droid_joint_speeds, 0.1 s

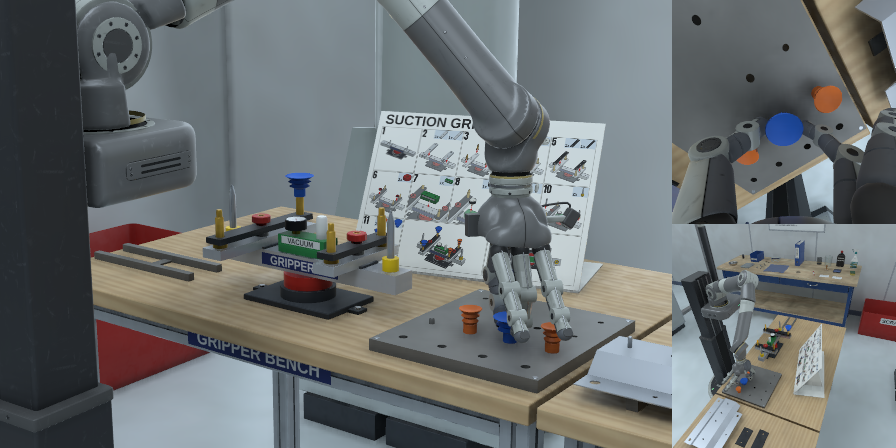R joints 13 62 -42 99 42 48 37, 441 -406 54, -4 -5 -100, -68 -73 7, 39, tips 0 -33 176, 30 122 160, 0 30 178, -30 124 157. Torso joints 940. Base. Camera -924 -1084 555, 79 57 -24, 58 -81 -1

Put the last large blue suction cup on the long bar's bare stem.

[0.00, 0.00, 0.00, 0.00, 0.00, 0.00, 0.00, 0.77, 0.000, -0.027, 0.000, 0.000, 0.000, 0.000, 0.000, 0.028, 0.001, 0.000, 0.000, 0.000, 0.000, 0.000, 0.000, 0.00]
